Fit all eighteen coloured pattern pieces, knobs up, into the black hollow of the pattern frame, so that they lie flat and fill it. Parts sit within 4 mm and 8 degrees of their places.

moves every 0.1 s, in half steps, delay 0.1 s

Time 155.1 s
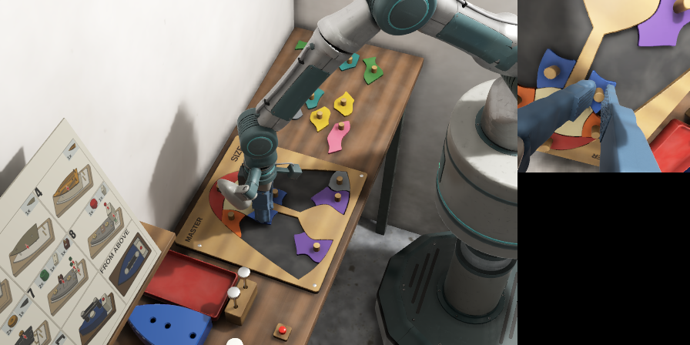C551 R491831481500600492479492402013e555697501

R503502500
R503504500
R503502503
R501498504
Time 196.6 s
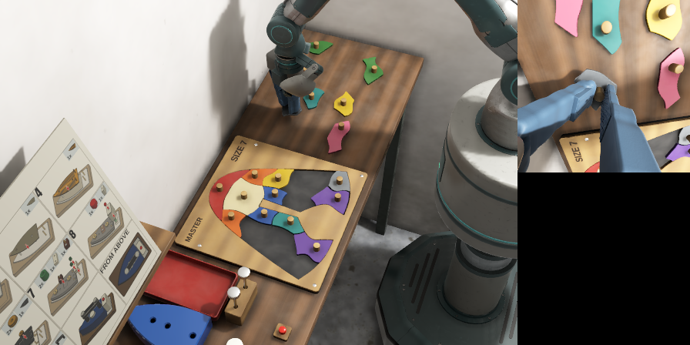C551 R510826557504600497569495428013e565688540

R491496443500464500500
R491496443500464500500
R494496443499464501500
R495496442499462501500
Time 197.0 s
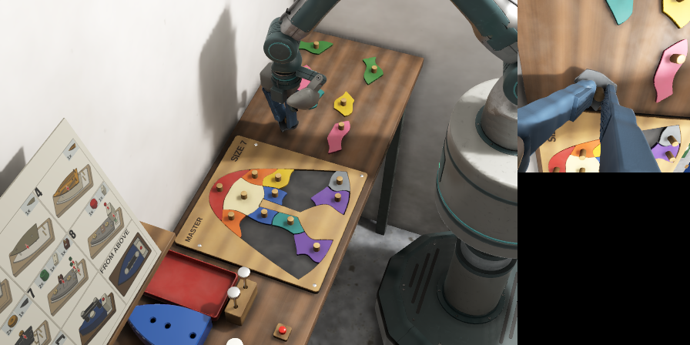C551 R507826545504600499586496448013e564687533

R495496442500462500500
R495498442500464500500
R497498443500464500500
R498496445499464501500
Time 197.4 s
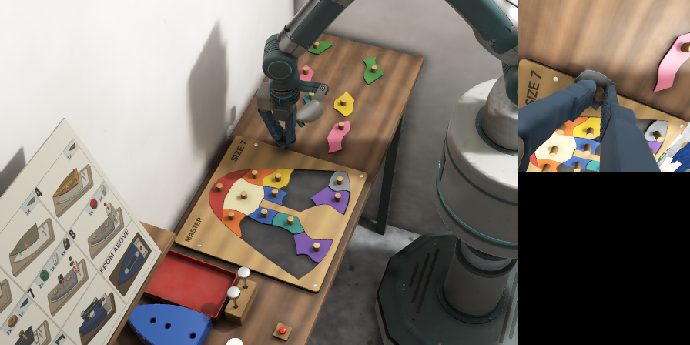C551 R506825532504600501597496475013e563687526

R498496445500464503500
R500498443500464503500
R500498441500464500500
R498496439500464500500
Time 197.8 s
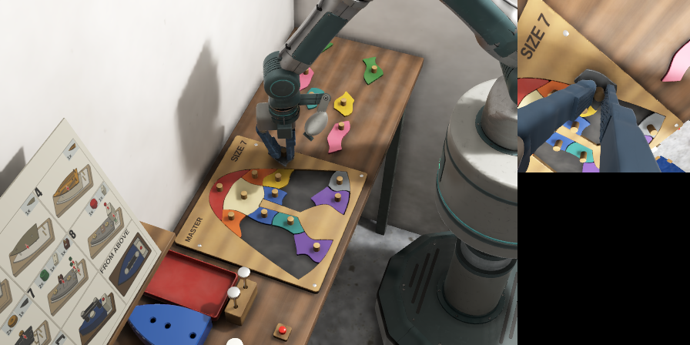C551 R505825519503600502600497502013e563686518

R501496439500462500500
R504496439499462501500
R507496439499464501500
R508496441499464501500
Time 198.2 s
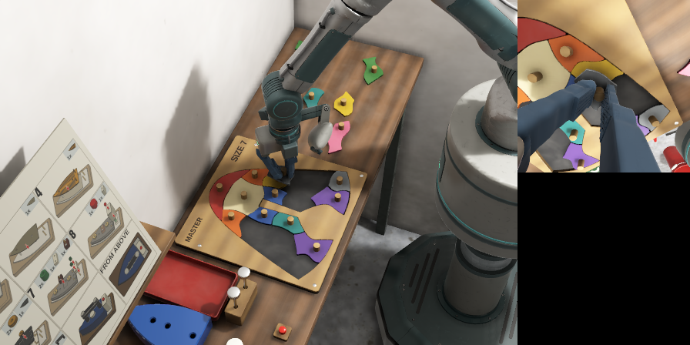C551 R505825506502600503595497531013e563687511

R504498442499464501500
R501500442499464501500
R501498442500464500500
R504496442499464501500
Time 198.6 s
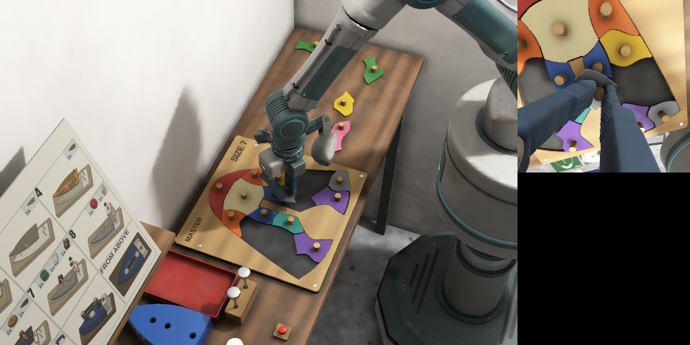C551 R505825492500600504583498556013e564687503

R505496443499464501500
R507496445499462501500
R508498443499462501500
R508500443499464501500
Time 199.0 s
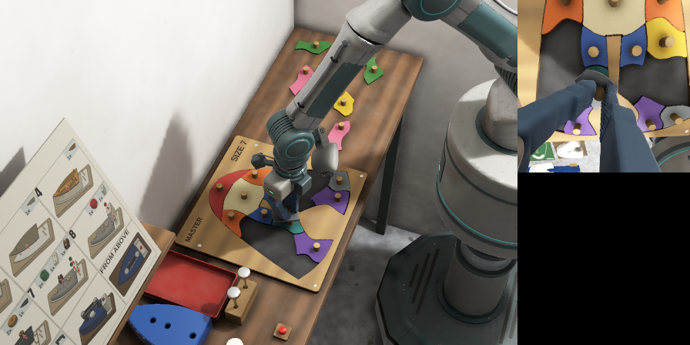C551 R506825480499600503564498577013e565688497

R510500445499464501500
R511498446499464501500
R512496445499464501500
R515496445499464501500
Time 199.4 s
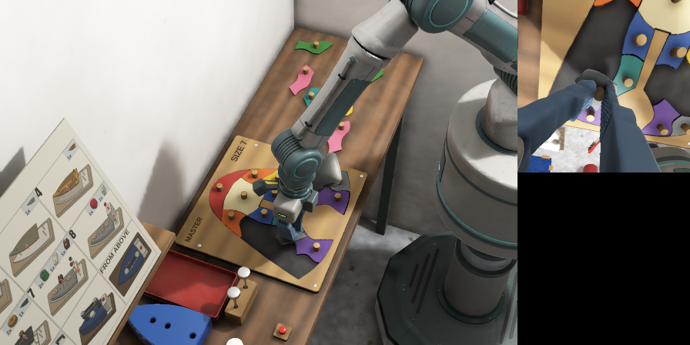C551 R507826467497600502540499592013e567689490

R514496452499468501500
R512496459499472501500
R510500470499480501500
R506504480499488501500
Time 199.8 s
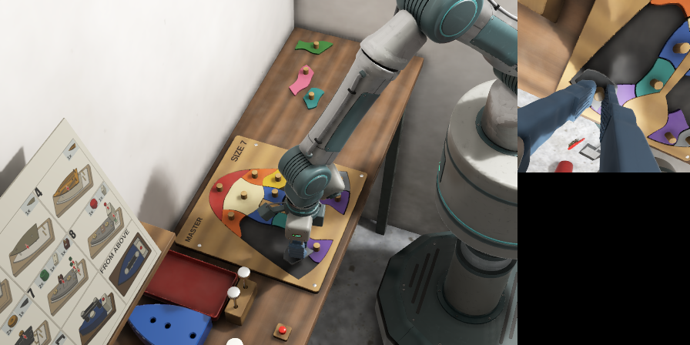C551 R510825456496600501516500599013e568689485

R504508490
R503512497
R503514500500500500500
R501510501
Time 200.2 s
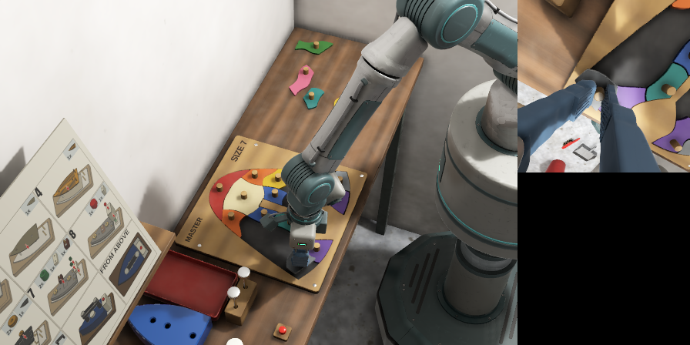C551 R510828453495600500511500599013e568691483

R503506503
R504502501
hold
hold
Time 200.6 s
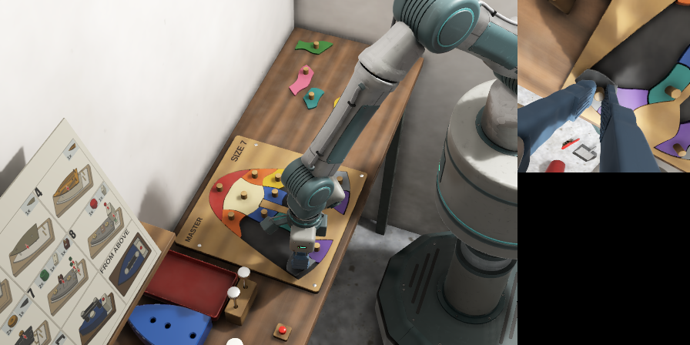C551 R511830453495600501511500599013e567692483

hold
R501498501
R501500501497500503500
hold
R503500500497500503500
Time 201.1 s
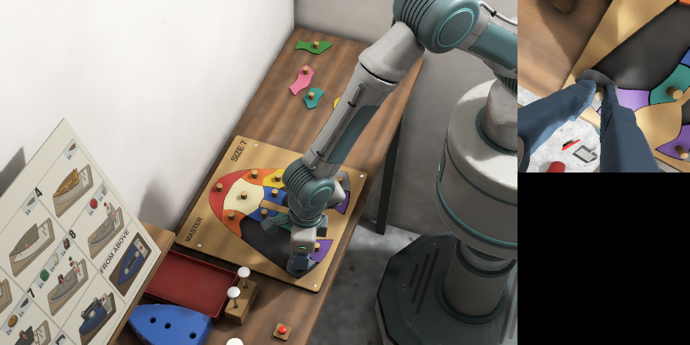C551 R511830453494600500511501599013e567692483

R501502499
R501502499
R503502500
R503502500
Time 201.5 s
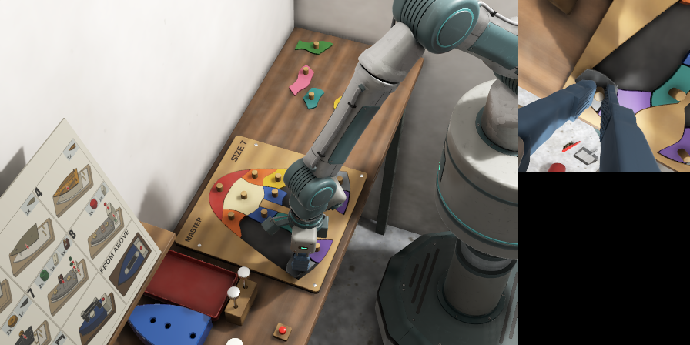C551 R510831453493600499511502599013e567692483

hold
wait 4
R503496503
hold
hold
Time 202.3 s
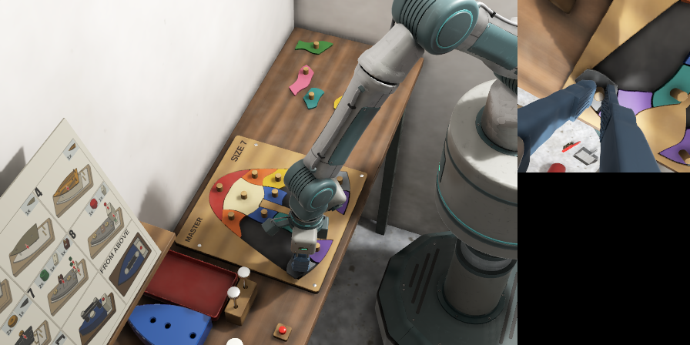C551 R511832453493600499511502599013e566692482

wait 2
R504496501
R506496503
R504498504
R504498504
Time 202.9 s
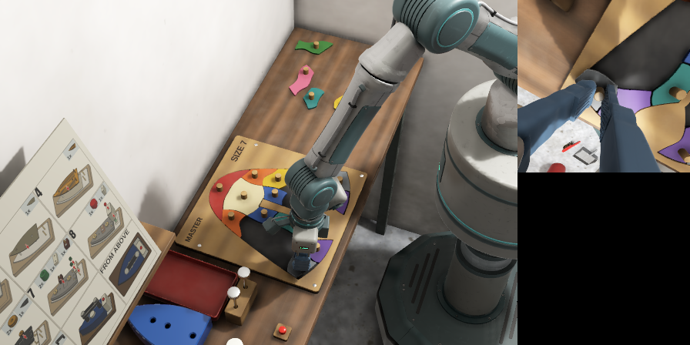C551 R511832453493600499511502599013e567692483

hold
R504496501
R504496501
hold
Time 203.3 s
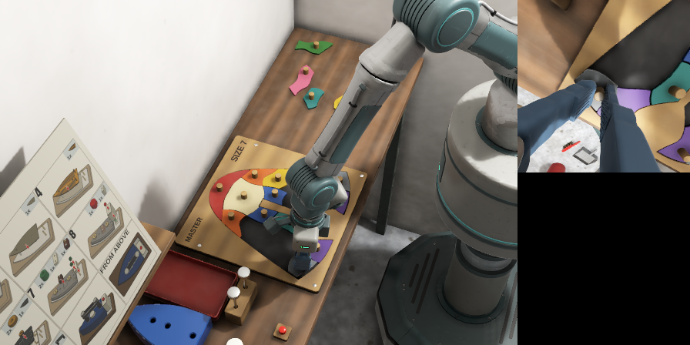C551 R511832454493600499511502599013e567692483

hold
hold
R503498500501500501500
R504498501503500500500
R504498501504500499500
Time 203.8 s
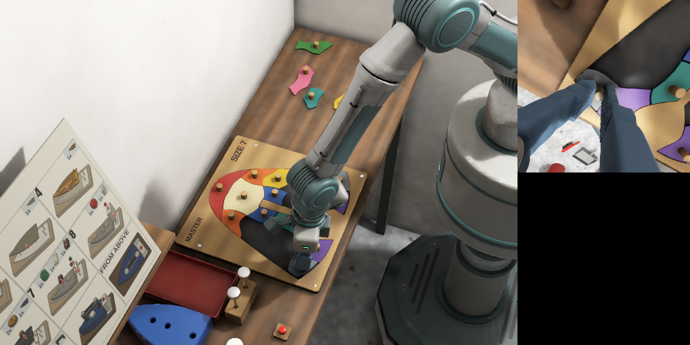C551 R512832454493600499511501599013e567692483

R503498500504500496500
R504500499504500496500
R503500500506500497500
R504500501506500497500
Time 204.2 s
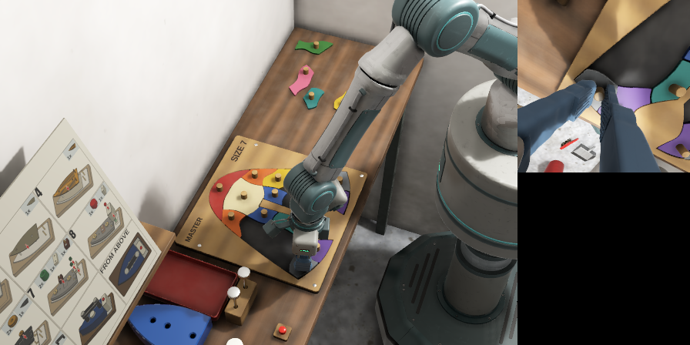C551 R512832454496600503511498599013e566693482

R504500501503500497500
R503498500503500497500
hold
R503498500
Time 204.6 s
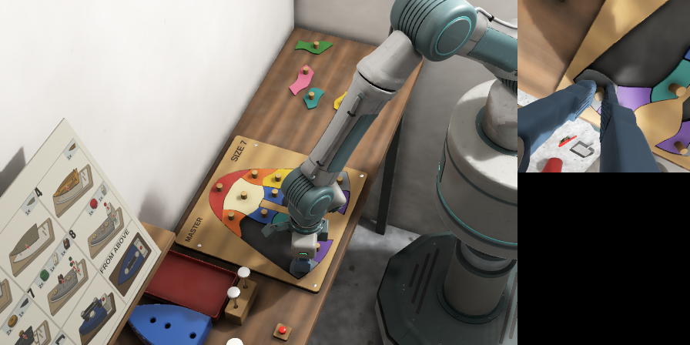C551 R512832454498600506511494599013e566694480

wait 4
R501498501500500500514
R501498501500500500507
hold
hold
hold
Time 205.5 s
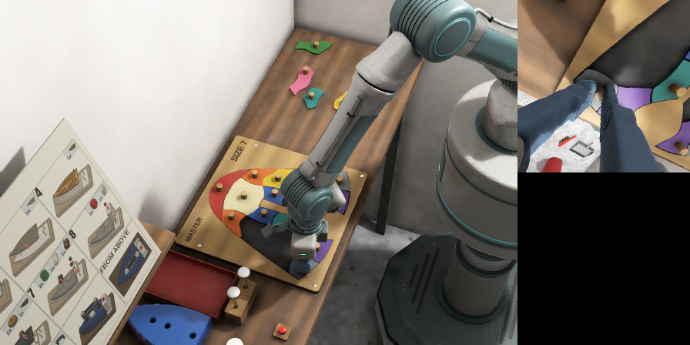C551 R512833454498600506511494599013e566695480

hold
hold
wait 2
R504496504
R506494506
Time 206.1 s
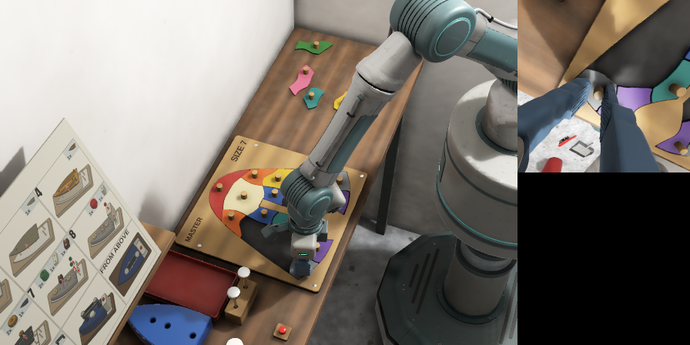C551 R512833454498600506511494599020e566695480

R506484506
R503476503
R503470503
R501470504
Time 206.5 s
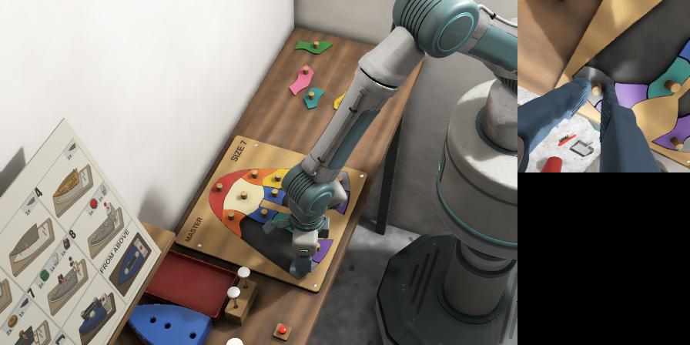C551 R513830454498600506511494599020e567693481

R500478503
R501492501
hold
hold
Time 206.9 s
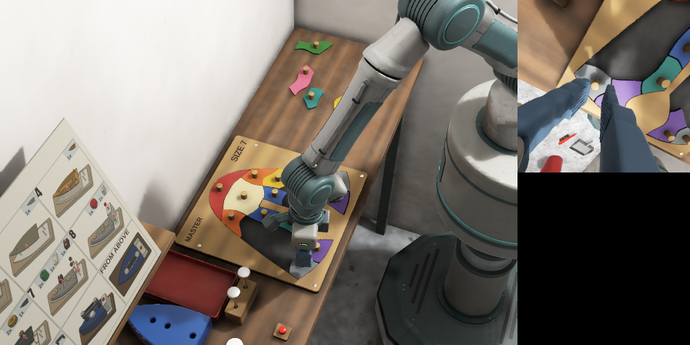C551 R512826455498600506511494599020e569690482

R503490511500504500505
R503484523500508500500
R503486540500516500500
R503494557500524500497
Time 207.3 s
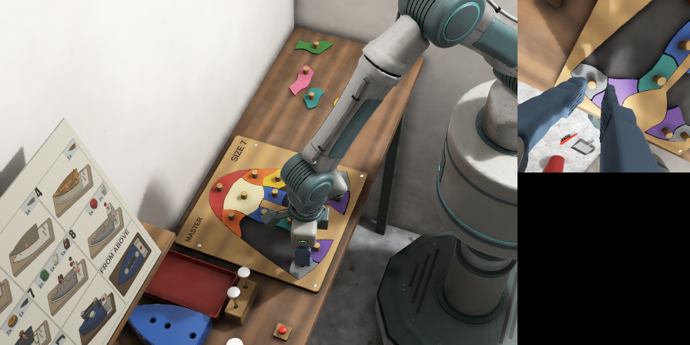C551 R512825457499600506514494599025e569689484

R505498572500530500500
R509498582500534500500
R512496588500536500500
R515496590500536500500
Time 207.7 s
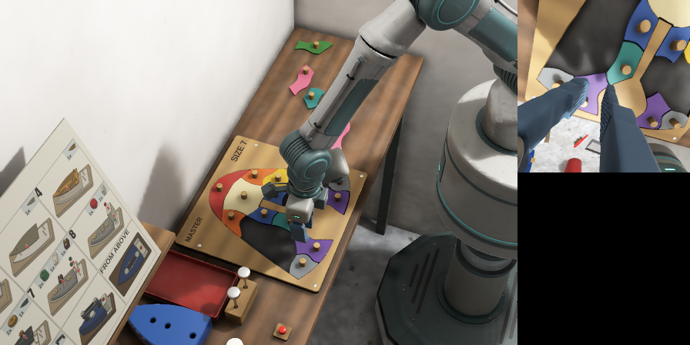C551 R513825472500600506535495594022e569686492

R515498593500536500500
R515496593501536499500
R518498590501536499500
R518498585501536499500
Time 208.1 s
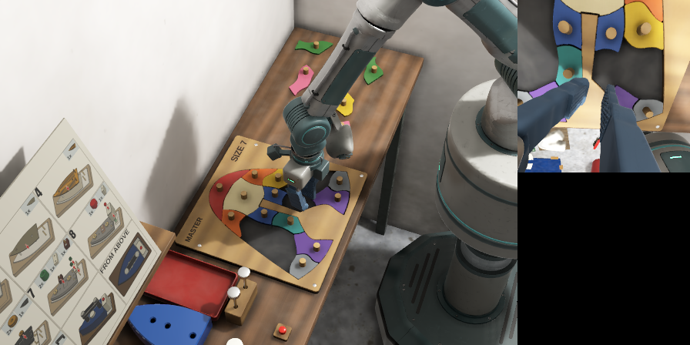C551 R516825492502600505559495580022e569683503

R518498582501536501500
R519498583501536501500
R525498583501536499500
R526500582501536499500
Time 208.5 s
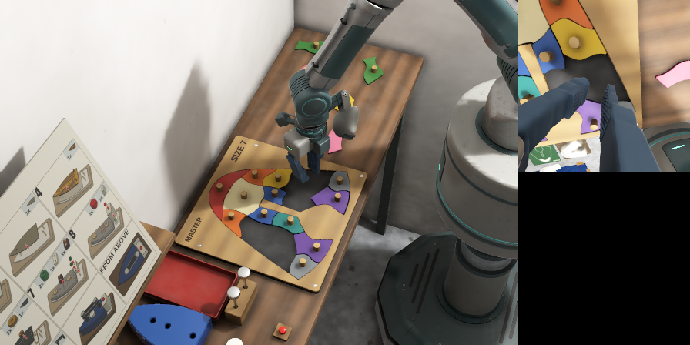C551 R520825510503600504579495561022e570681513

R529500582501536499500
R530496583500534500500
R530496580500534500500
R527496575503536500500
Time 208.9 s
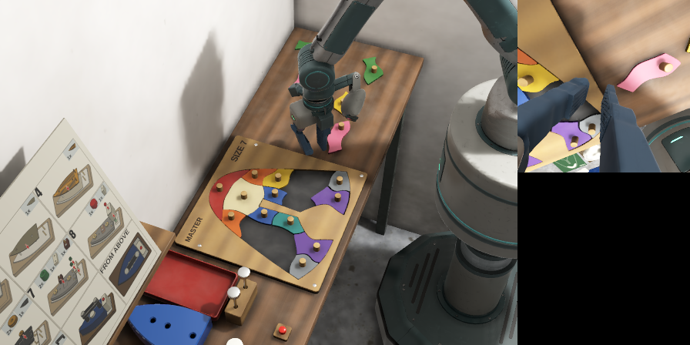C551 R525825528505600502593495538022e572679523

R530496572503536500500
R534496573500536500500
R536496572500536500500
R537496570501536499500
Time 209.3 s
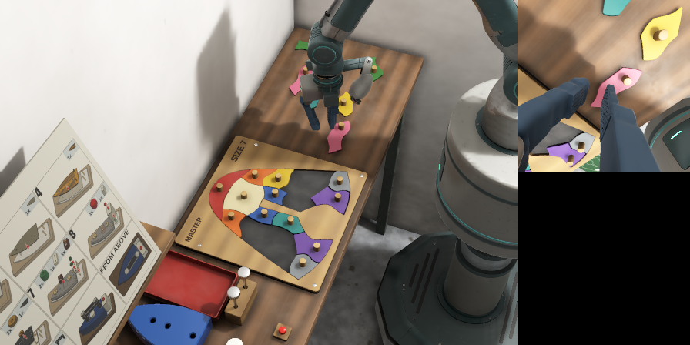C551 R532825545505600500599495511022e575678533

R537498570501536499500
R536500569503534500500
R533500561503530500500
R527500549500526500500
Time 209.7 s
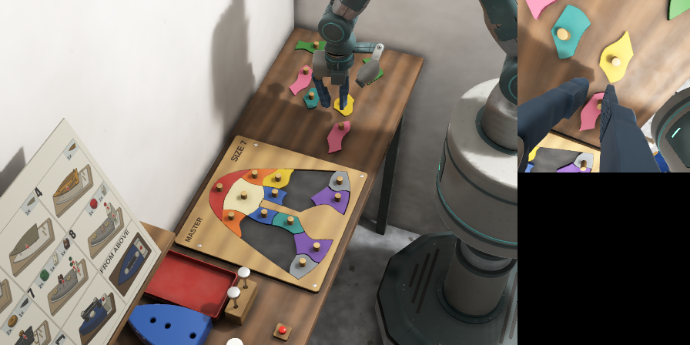C551 R539825560505600499598495483022e579677542

R520502534500520500500
R514504520501512499500
R507510507503506500500
R503516500
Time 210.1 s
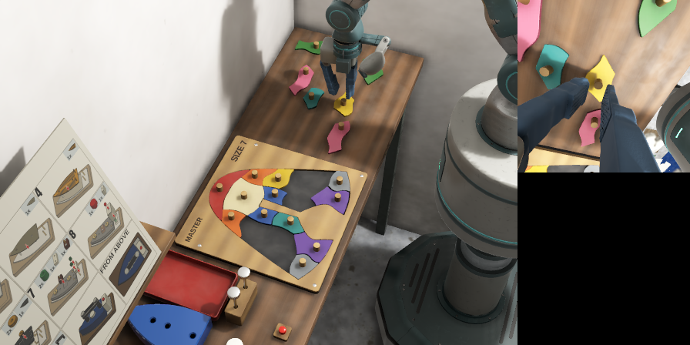C551 R544826569505600498595494468022e581678547

R503514497
R501508499
R501504499
R501502499
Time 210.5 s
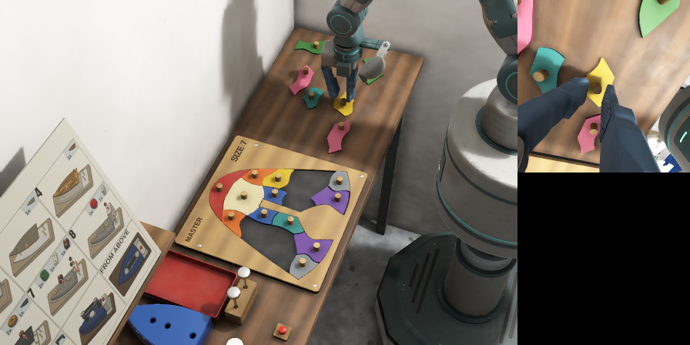C551 R544829569505600499594495468022e579679548

hold
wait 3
R501500499
R500500497
hold
